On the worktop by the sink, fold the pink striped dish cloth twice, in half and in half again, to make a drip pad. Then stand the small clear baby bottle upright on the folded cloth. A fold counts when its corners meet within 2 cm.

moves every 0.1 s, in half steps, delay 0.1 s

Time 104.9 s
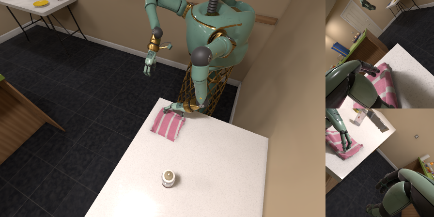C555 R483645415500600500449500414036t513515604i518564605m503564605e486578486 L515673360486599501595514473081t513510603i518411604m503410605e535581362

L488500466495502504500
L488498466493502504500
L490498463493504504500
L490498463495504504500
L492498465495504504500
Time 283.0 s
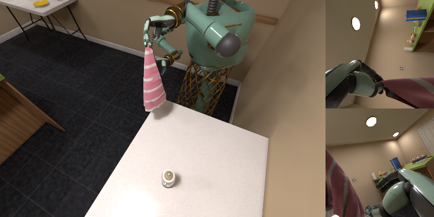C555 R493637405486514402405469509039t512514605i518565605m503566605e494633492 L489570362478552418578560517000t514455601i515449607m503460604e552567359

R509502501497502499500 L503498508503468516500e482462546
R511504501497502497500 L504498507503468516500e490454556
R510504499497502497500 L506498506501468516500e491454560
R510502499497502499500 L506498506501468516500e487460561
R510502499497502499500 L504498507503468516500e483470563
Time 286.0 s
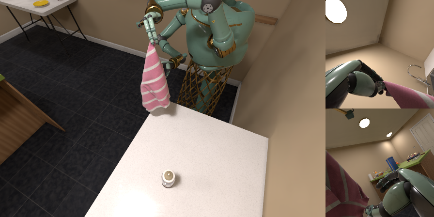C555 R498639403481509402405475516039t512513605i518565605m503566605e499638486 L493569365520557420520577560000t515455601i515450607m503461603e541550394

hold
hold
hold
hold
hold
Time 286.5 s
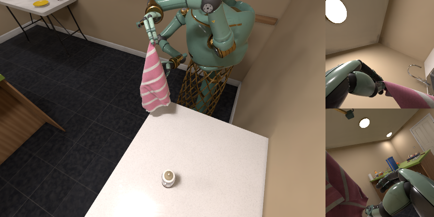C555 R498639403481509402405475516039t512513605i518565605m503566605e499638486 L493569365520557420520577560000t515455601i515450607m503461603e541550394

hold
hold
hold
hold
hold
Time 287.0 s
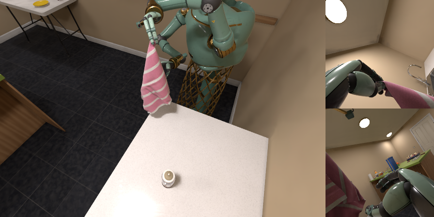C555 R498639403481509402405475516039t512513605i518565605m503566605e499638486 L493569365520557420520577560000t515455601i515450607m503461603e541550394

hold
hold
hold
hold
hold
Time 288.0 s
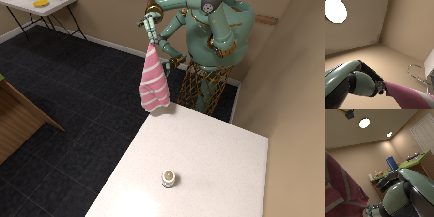C555 R498639403481509402405475516039t512513605i518565605m503566605e499638486 L493569365520557420520577560000t515455601i515450607m503461603e541550394

hold
hold
hold
hold
hold
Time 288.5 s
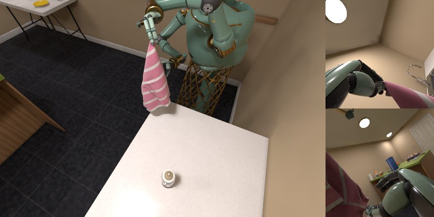C555 R498639403481509402405475516039t512513605i518565605m503566605e499638486 L493569365520557420520577560000t515455601i515450607m503461603e541550394

hold
hold
hold
hold
hold
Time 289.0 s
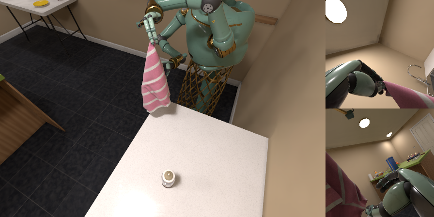C555 R498639403481509402405475516039t512513605i518565605m503566605e499638486 L493569365520557420520577560000t515455601i515450607m503461603e541550394

hold
hold
hold
hold
hold
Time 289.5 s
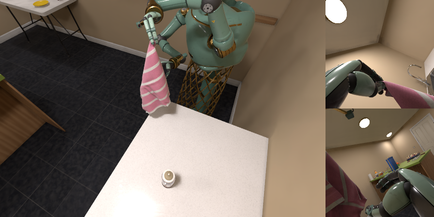C555 R498639403481509402405475516039t512513605i518565605m503566605e499638486 L493569365520557420520577560000t515455601i515450607m503461603e541550394

hold
hold
hold
hold
hold
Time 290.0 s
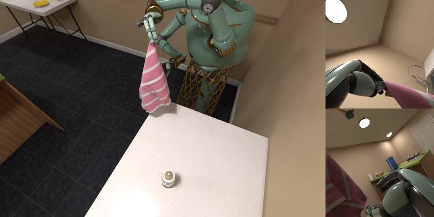C555 R498639403481509402405475516039t512513605i518565605m503566605e499638486 L493569365520557420520577560000t515455601i515450607m503461603e541550394

hold
hold
hold
hold
hold
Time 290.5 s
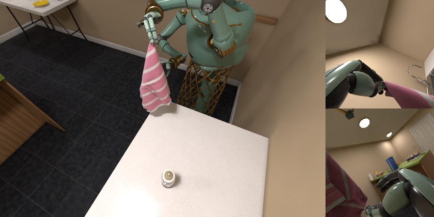C555 R498639403481509402405475516039t512513605i518565605m503566605e499638486 L493569365520557420520577560000t515455601i515450607m503461603e541550394

hold
hold
hold
hold
hold
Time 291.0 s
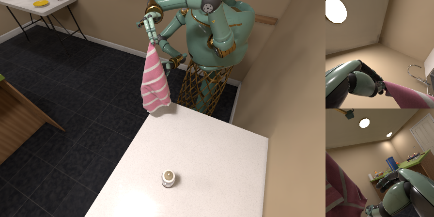C555 R498639403481509402405475516039t512513605i518565605m503566605e499638486 L493569365520557420520577560000t515455601i515450607m503461603e541550394

hold
hold
hold
hold
hold
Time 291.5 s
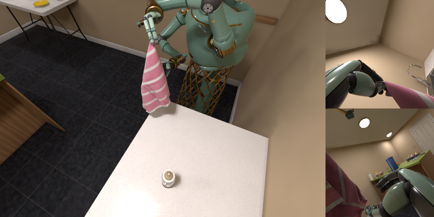C555 R498639403481509402405475516039t512513605i518565605m503566605e499638486 L493569365520557420520577560000t515455601i515450607m503461603e541550394

R498500494497492497500t500502500i500498500m500499500
R495502485494482494500t500505500i500495500m500495500
R492504477491474492500
R493504473489470491500t500504500i500496500m500495500
R490504472488468489500t500505499i500497500m500499500
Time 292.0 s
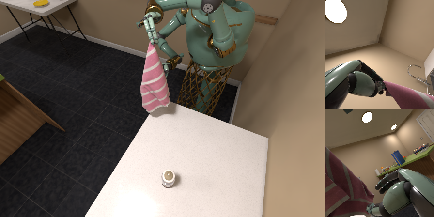C555 R497640399496504400402480503031t513517605i518561605m503561605e496636487 L493569365520557420520577560000t515455601i515450607m503461603e541550394

R490504472490466489500t500501500i500499500m500499500
R492504471490466489500t501507499i500495499m500498500
R492504471490468489500t500499500i500501500m500499500
R492504471490468489500i500501500
R492502471490468489500
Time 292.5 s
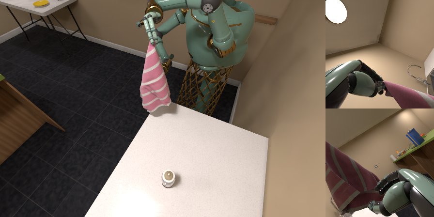C555 R495641390530491405405490471026t513521604i518559605m503559605e492630486 L493569365520557420520577560000t515455601i515450607m503461603e541550394

R492504471490468489500
R492506471490470489500
R494504477492476490500
R497502484496482493500
R502500493497490497500
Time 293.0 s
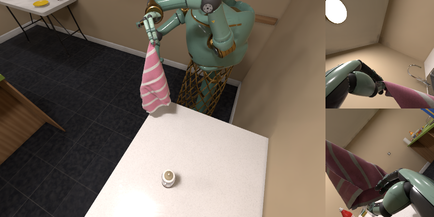C555 R493642383551480417414494449027t513519604i518559605m503559605e492627477 L492569364520557420520577560000t515455601i515450607m503461603e541550394

hold
hold
hold
hold
hold
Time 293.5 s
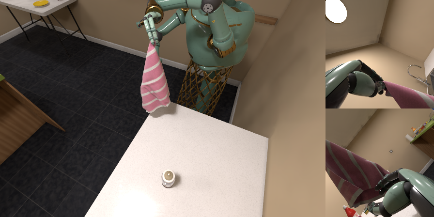C555 R493642382552479417415494448027t513519604i518559605m503559605e492626476 L493569365520557420520577560000t515455601i515450607m503461603e541550394

hold
hold
hold
L503500503
hold
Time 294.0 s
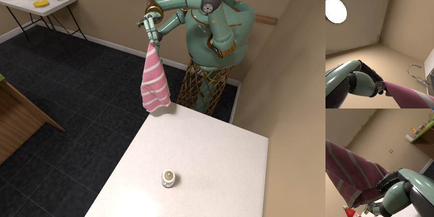C555 R493642382552480417415494448027t513519604i518559605m503559605e492626476 L493569364520557420520577560000t515455601i515450607m503461603e541550394

hold
hold
hold
hold
hold
hold
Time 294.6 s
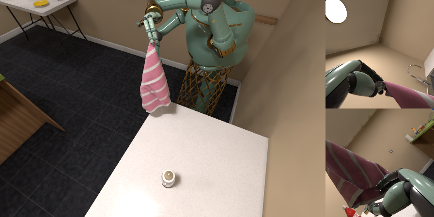C555 R493642382552479417415494448027t513519604i518559605m503559605e492626476 L492569364520557420520577560000t515455601i515450607m503461603e541550394

hold
hold
hold
hold
hold
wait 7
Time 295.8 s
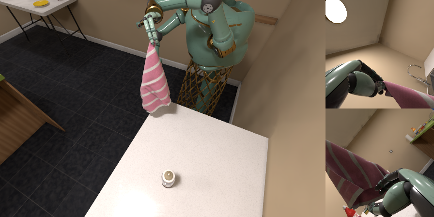C555 R493642382552479417415494448027t513519604i518559605m503559605e492626476 L493569364520557420520577560000t515455601i515450607m503461603e541550394

hold
hold
hold
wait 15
R511498494t500498500i500502500m500502500
R519498483
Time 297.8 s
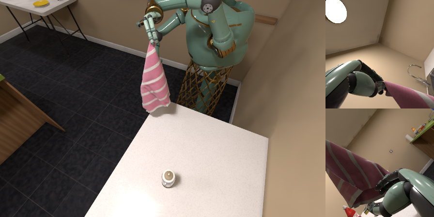C555 R493642382552479417415494448027t513519604i518559605m503559605e492626476 L493569364520557420520577560000t515455601i515450607m503461603e541550394

R526496478e512512481
R526496478e513512483
R525492481
R521488487
R513480495
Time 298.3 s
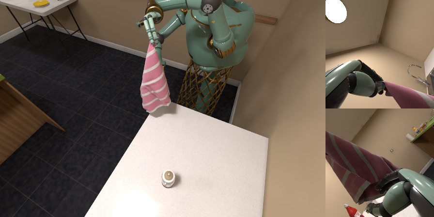C555 R499641376552479417415494448031t512518604i518561605m503561605e495629472 L493569364520557420520577560000t515455601i515450607m503461603e541550394

R507472502
R502466506
R503466508
R501468510
R503472508
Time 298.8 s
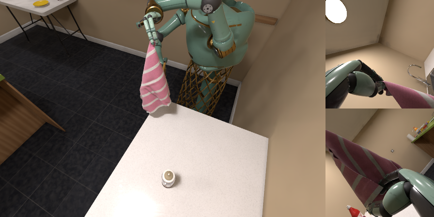C555 R500634376552480417415495448031t512517604i518561605m503561605e493626473 L492569364520557420520577560000t515455601i515450607m503461603e541550394

R502484506
hold
hold
hold
hold
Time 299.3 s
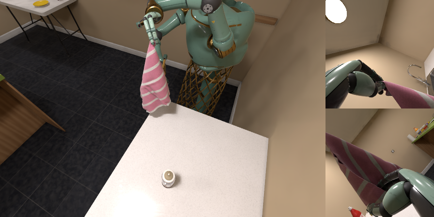C555 R500630376552480417415494448031t512517604i518561605m503561605e492625475 L493569364520557420520577560000t515455601i515450607m503461603e541550394

hold
R506496504
hold
hold
hold
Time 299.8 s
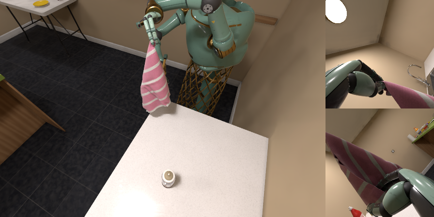C555 R500630376552480417415494448031t512517604i518561605m503561605e492625475 L493569364520557420520577560000t515455601i515450607m503461603e541550394

hold
R504498501t500502500i500498500m500498500
Rt500503500i500499500m500499500
Rt501509498i500495499m500497499
Rt500504500i500496500m500495500
Rt500503500i500496500
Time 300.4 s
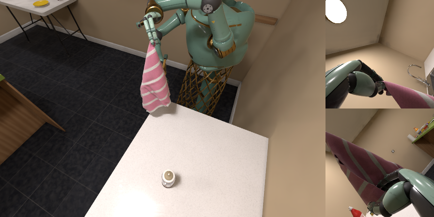C555 R501630376552480417415494448023t513523604i518558605m503559605e492625474 L493569364520557420520577560000t515455601i515450607m503461603e541550394

Ri500497501m500496501
Rt500502500i500496500m500495500
Rt500503501i500496500
hold
Rt500502500i500498500
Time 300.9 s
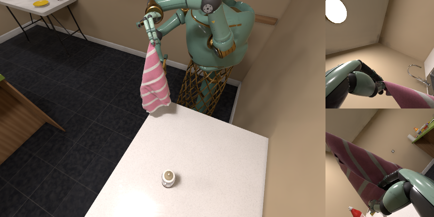C555 R501630376552480417415494448015t513525604i518553605m503552605e492625474 L493569364520557420520577560000t515455601i515450607m503461603e541550394

Rt501510497i499492498m500496499
Rt500505500i500496500m500496500
Ri500496500m500496500
Rt499501501i500498501m500496501
Rt499503500i500496500m500496500
